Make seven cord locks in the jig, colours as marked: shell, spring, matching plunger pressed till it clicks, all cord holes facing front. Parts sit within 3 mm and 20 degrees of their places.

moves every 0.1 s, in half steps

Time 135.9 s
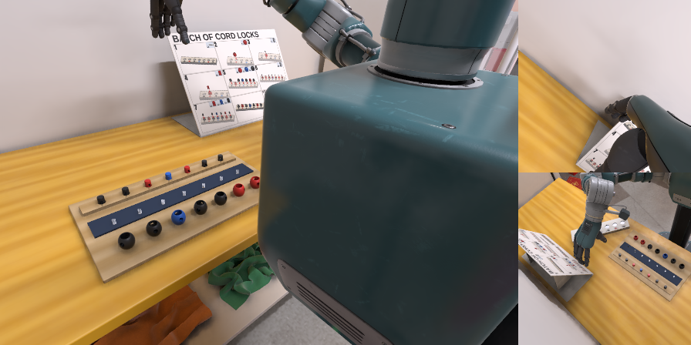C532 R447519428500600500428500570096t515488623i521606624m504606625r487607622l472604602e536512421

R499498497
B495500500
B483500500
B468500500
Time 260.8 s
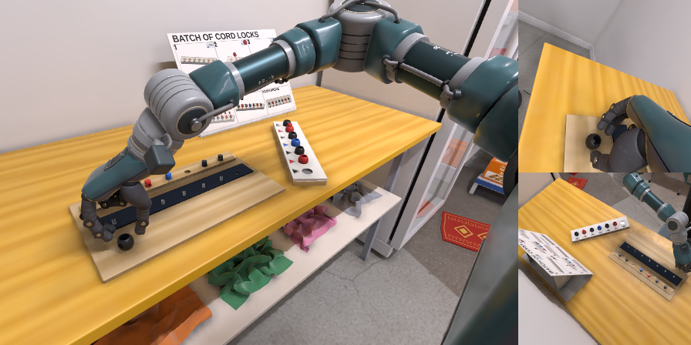C532 R446579334500600500402500481032t515523624i523570625m506570625r490540566l479539560e538510383

R499518487
R499522493
R499520497
R499514497
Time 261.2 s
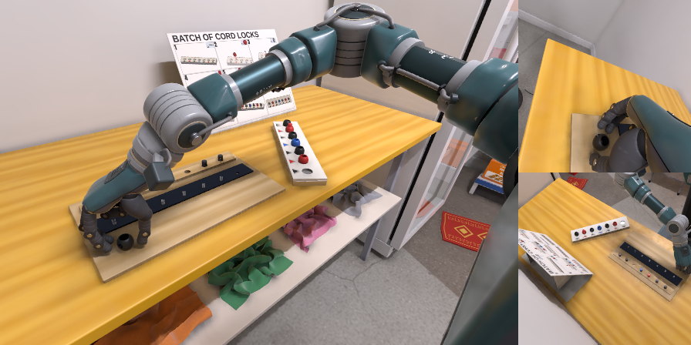C532 R446583333500600500402500481036t515521624i523572626m506572625r490540566l479539560e536512383

hold
hold
hold
R503498499
hold
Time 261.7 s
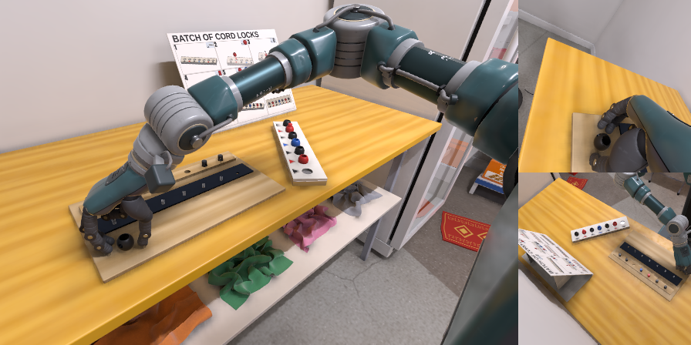C532 R446583333500600500402500481036t515521624i523572626m506572625r490540566l479539560e536513383

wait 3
Rt500506500i500493500m500495500
hold
Rt500506500i500493500m500495500
Rt500505500i500493500m500495500
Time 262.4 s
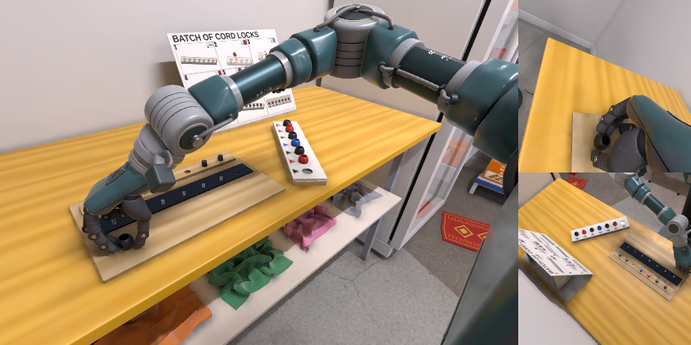C532 R446583334500600500402500481025t515527624i523565626m506568625r490540566l479539560e536513383

Rt500505500i500493500m500495500
Ri500493499m500495500
Rt500501500i500497499m500499500
Rt501506498i500497499m500498499r500500499l500500499
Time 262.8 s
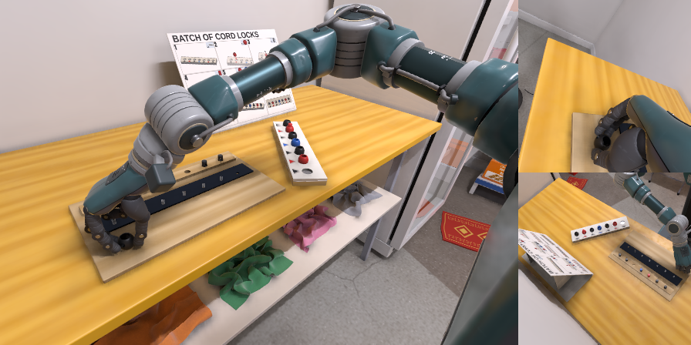C532 R446583333500600500402500481019t515528625i524560626m506564626r490540566l479539560e536513383

R501500498t501509497i499497498m500498498r500500497l500500497
Ri499496499l501500497
Rt501509498i499494499m500496499r500500497
Rr500500497l501501497
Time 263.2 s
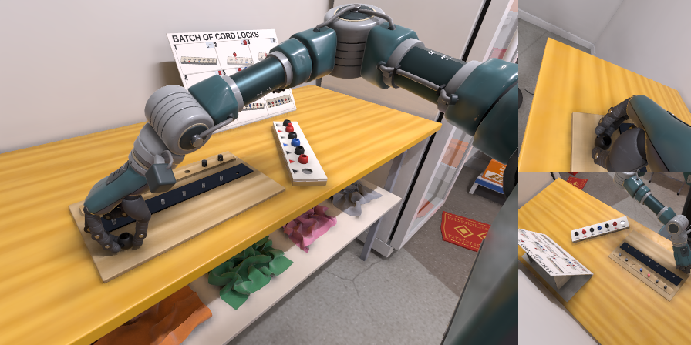C532 R446583334500600500402500481018t515530624i524560626m506565625r491540563l479539557e536513383

R501496498i499494498
R501484498t501508498r499500497
R503468499r499500497l500500498e505478498
R512450507500506500500
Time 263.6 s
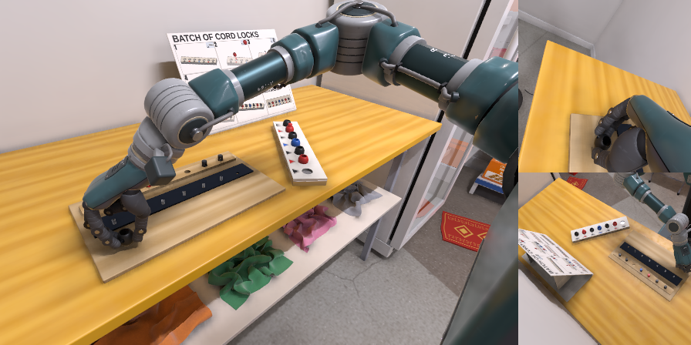C532 R446580334500600500402500481018t515529624i524559626m507564625r490540560l479540554e537510383

R529438519500512500500
R551450533500522500500r500501499l500501499
R568470545500530500500
R574486550501534498500
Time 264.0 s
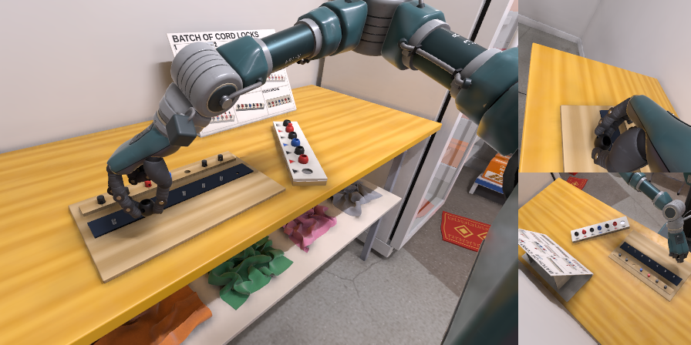C532 R457570341499600500400499497018t515529624i524559626m507564625r490541558l479541552e549503387

R576492551501536498500r500501499
R572498549501536498500
R568502549501536498500e563490515
R568502549501534498500
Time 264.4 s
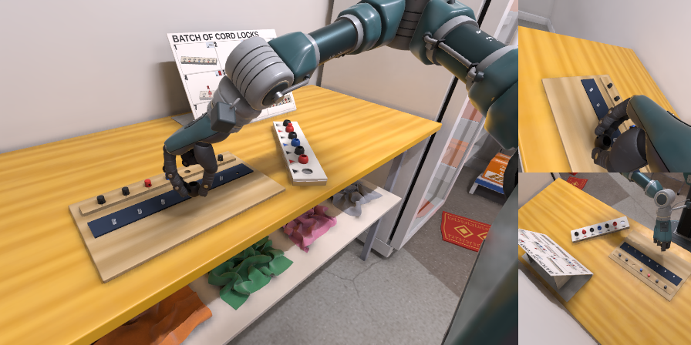C532 R473569353500600500403500524018t515529624i524559626m507564625r490542558l479541552e564501392

R571502546500534500500
R573504547500536500500
R572502549501536498500
R572502551501536498500
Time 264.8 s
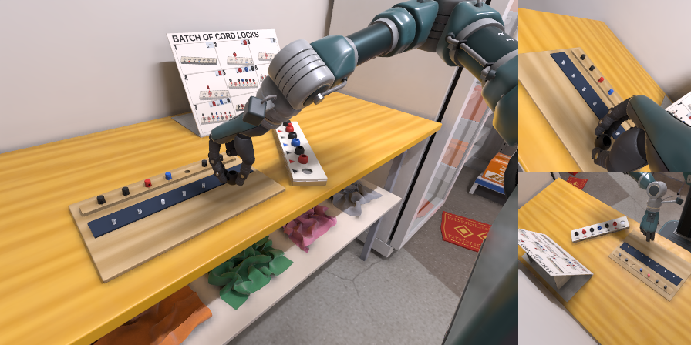C532 R488570364499600499413500549018t515529624i524559626m507564625r490542558l479541552e580502395

R569500552501534498500e572508501
R570498550501534498500e571506496
R571496548501536498500
R572498549501536498500
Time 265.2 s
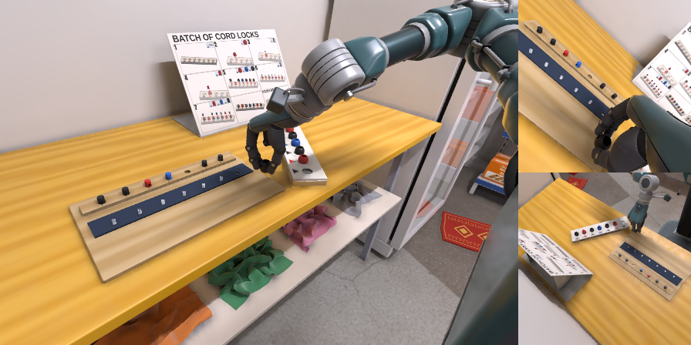C532 R504569376499600499429500570018t515529624i524559626m507564625r490542558l479541552e596505394

R572504551501534498500
R570506550501534498500
R567508547501534498500
R566520544501530498500e564528484
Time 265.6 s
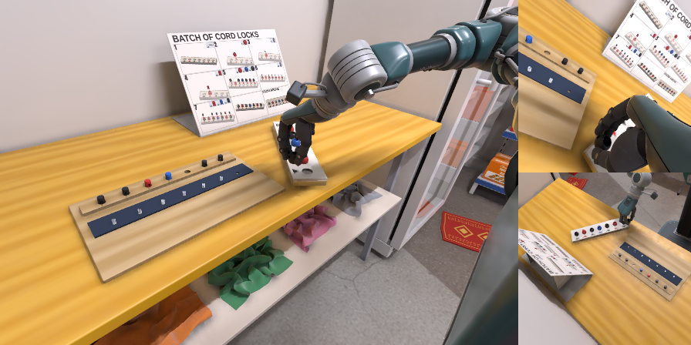C532 R520571387499600499450500586017t515529624i524559626m507564625r490542558l479541552e611511392

R562532538501522498500e563530482
R541536522503512499500
R515532506
R500518500500500500500
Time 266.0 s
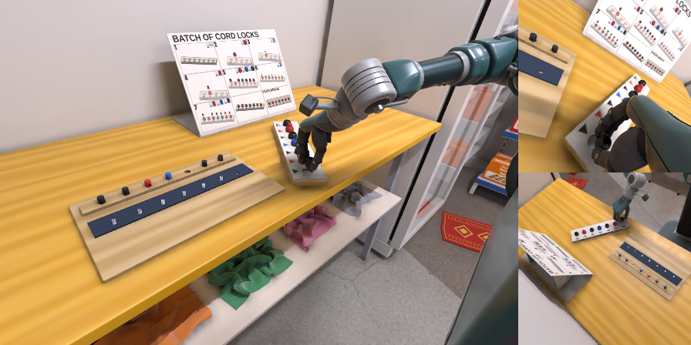C532 R529578393500600500459500591017t515529624i524559626m507564625r490542558l479541552e619516389

R499504497500500500500
hold
R499498497t502508498i499496499m499495498r500501500
hold
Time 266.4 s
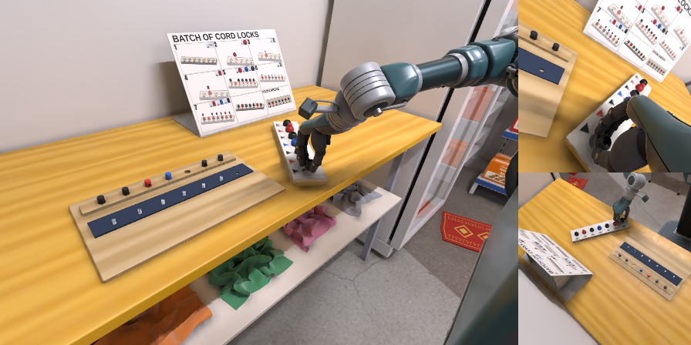C532 R529579393500600500459500591017t515529624i524559626m506564625r490542558l479541552e619516389

R496500498500506500500
R496500498500512500500
R495502498500514500500
R495504498500516500500
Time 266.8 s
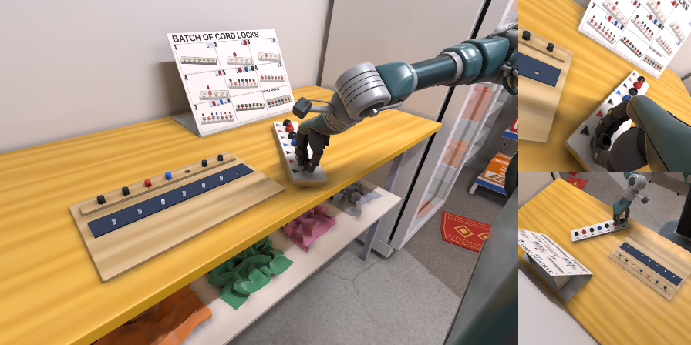C532 R528579393500600500466500594017t516529624i524560626m506563625r490542558l479541552e616515391

R499508497
R502510496
hold
hold
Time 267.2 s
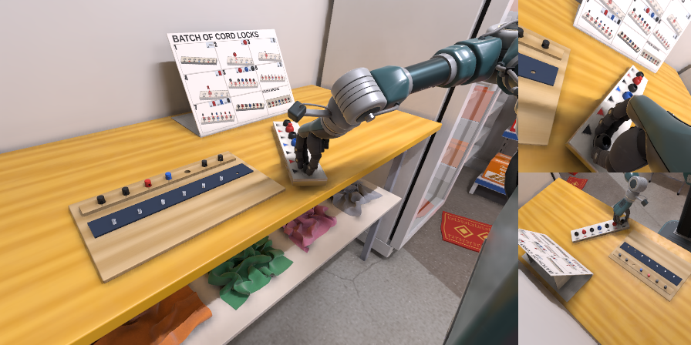C532 R528581393500600500470500595017t516529624i524560626m506563625r490542558l479541552e614515391

Rt500508499m500497499
hold
Rt500506499i500496499
Rt500502499i500499500m500499500
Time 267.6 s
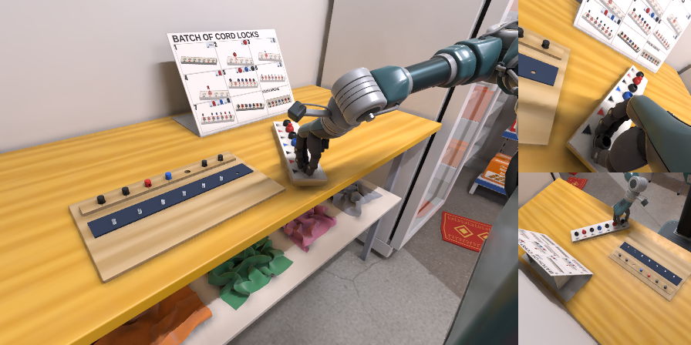C532 R528581393500600500470500595018t516529625i524560626m506563625r490542558l479541552e614515391

Rt500500499i500501500m500501500
Rt500499500i500502500
Rt500498500i500503500m500502500
Rt500498500i500503500m500503500
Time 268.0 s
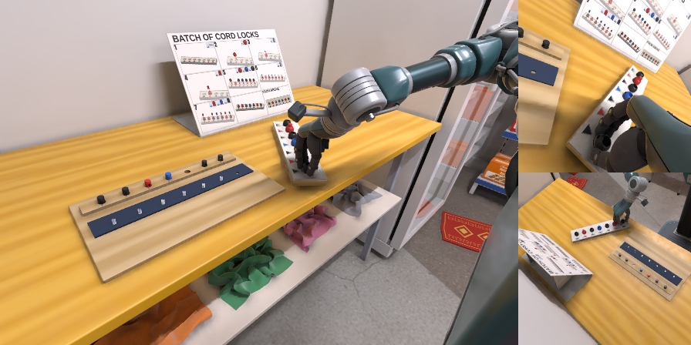C532 R528581393500600500470500595021t516527625i524561626m506564625r490542558l479541552e614515391

Rt500496500i500506500m500506500r500499501l500500501
Ri500507500m500507500r500500502
Rt500499500m501507501r500497504l500498505
R498500499500502500500m501507501r500497504
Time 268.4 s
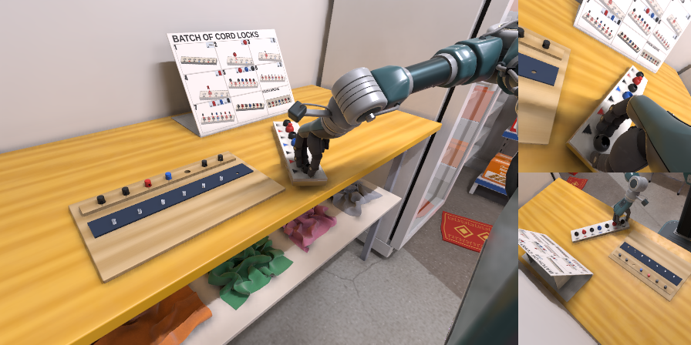C532 R528581393500600500470500595029t515524625i524568626m506567624r490542560l478540554e614515391

Rm501507501r500498504l500500503
Ri500500499m500508501l500500503
R499496502r500500502
R499486502m500508502r500500502
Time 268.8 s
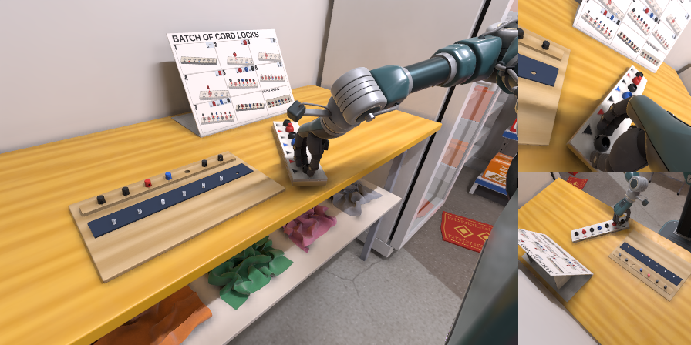C532 R527580393500600500470500596029t515524625i524569625m506568624r490539564l478539559e613515392

R497472503l501500501
R483460499500494500500r500501501
R462454492500488500500m500497500r500501501
R430462489500480500500m500494500
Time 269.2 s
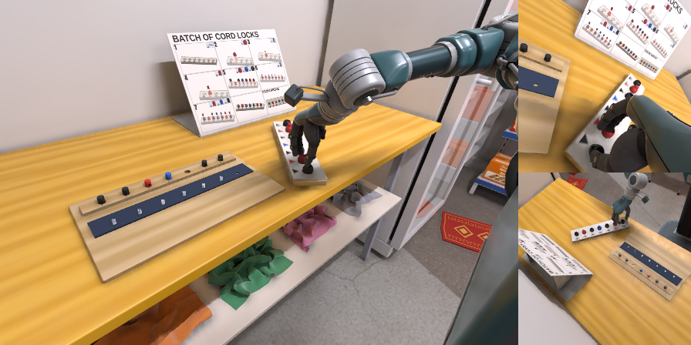C532 R524573393500600500467500594033t516524625i524569625m506575626r490540565l479539559e611512392

R404476489500474500500e424462515
R392490481500470500500
R392498477500468500500
R398502479502468501500
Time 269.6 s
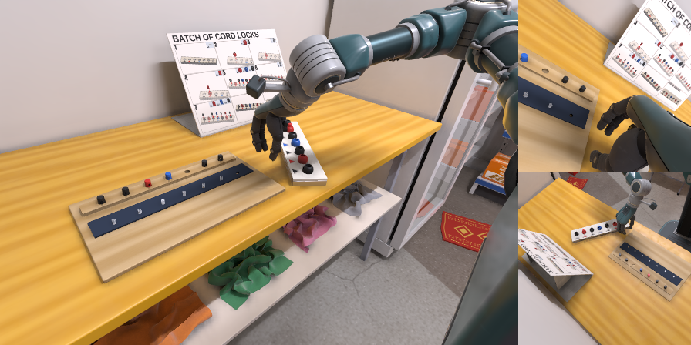C532 R501570390501600500447501585030t516524625i524569625m506569626r490540566l479539560e592505395

R402504484501470503500
R411514483499472502500
R423522486499476502500e435506498
R451528492501486503500
